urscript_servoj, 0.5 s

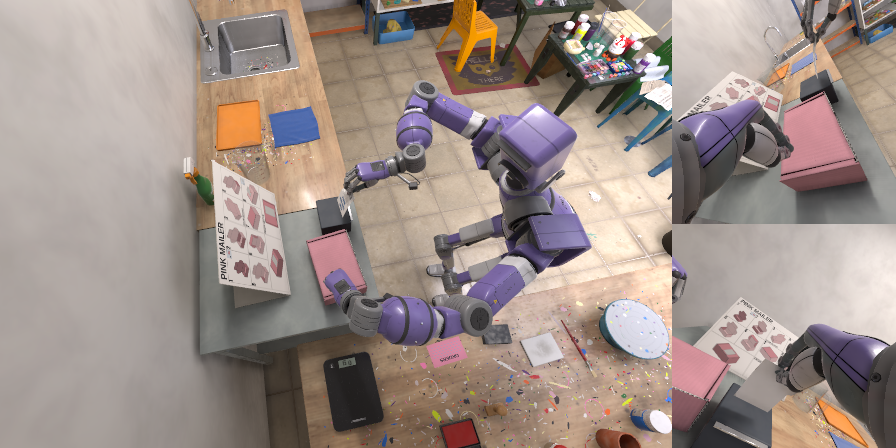R joints 133 39 -89 119 29 -73 82, 606 -41 201, 61 10 -79, 78 12 62, 0, tips 16 44 123, 23 53 125, 5 55 125, -12 49 120. L joints 119 40 -56 49 104 -83 -51, 660 257 144, 9 -15 -98, -49 85 -18, 0, tips 14 -46 122, 22 -50 125, 5 -49 124, -13 -51 122. Torso joints 360. Base. Camera 660 516 1065, 0 -45 -89, -100 5 -3
servoj([2.3293, 0.6771, -1.5491, 2.0756, 0.5116, -1.2793, 1.4334]) # right
rq_move(255) # right
set_thumb([0.016, 0.044, 0.123]) # right
set_index([0.023, 0.053, 0.125]) # right
set_middle([0.005, 0.055, 0.125]) # right
set_ring([-0.012, 0.049, 0.120]) # right
servoj([2.0754, 0.6997, -0.9835, 0.8578, 1.8176, -1.4519, -0.8875]) # left
rq_move(255) # left
set_thumb([0.014, -0.046, 0.122]) # left
set_index([0.022, -0.050, 0.125]) # left
set_middle([0.005, -0.049, 0.124]) # left
set_ring([-0.013, -0.051, 0.122]) # left
set_torso([0.360])
set_base([0.000, 0.000, 0.0000])

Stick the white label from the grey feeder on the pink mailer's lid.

servoj([2.3149, 0.3692, -1.5663, 1.7169, 0.4985, -1.1896, 1.4223]) # right
set_thumb([0.018, 0.070, 0.110]) # right
set_index([0.019, 0.035, 0.115]) # right
set_middle([0.005, 0.045, 0.119]) # right
servoj([2.0744, 0.6999, -0.9835, 0.8573, 1.8180, -1.4516, -0.8884]) # left
set_thumb([0.020, -0.074, 0.107]) # left
set_index([0.019, -0.030, 0.115]) # left
set_middle([0.005, -0.040, 0.120]) # left
set_base([0.000, 0.000, 0.0001])
